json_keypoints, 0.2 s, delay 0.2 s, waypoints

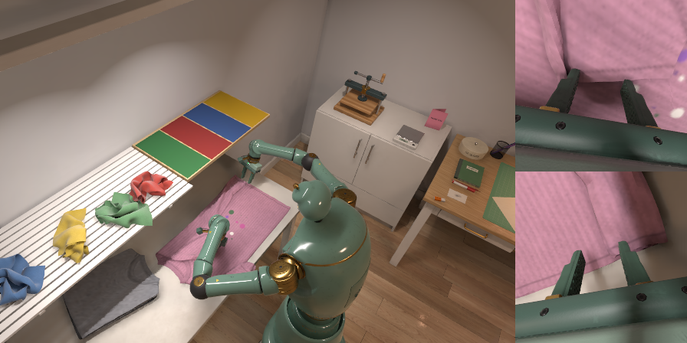R 663 -244 846, 4 31 -95, 99 -14 0, 45. L 501 185 801, 7 2 -100, 30 -96 0, 55. Base. Camera -153 901 2302, 39 -60 -70, -79 -61 8
{"right": {"points": [658.1, -280.9, 960.2, 630.5, -239.7, 846.2, 694.7, -248.5, 845.9]}, "left": {"points": [492.6, 182.7, 921.1, 512.3, 149.6, 801.5, 490.3, 220.9, 801.4]}, "base": [0.0, 0.0, 0.000]}

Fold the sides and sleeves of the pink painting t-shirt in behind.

{"right": {"points": [656.8, -281.4, 959.9, 629.9, -239.2, 846.0, 695.0, -248.9, 846.1]}, "left": {"points": [469.9, 178.0, 929.1, 488.0, 144.5, 809.3, 466.5, 216.0, 809.4]}, "base": [0.3, 0.1, 0.000]}
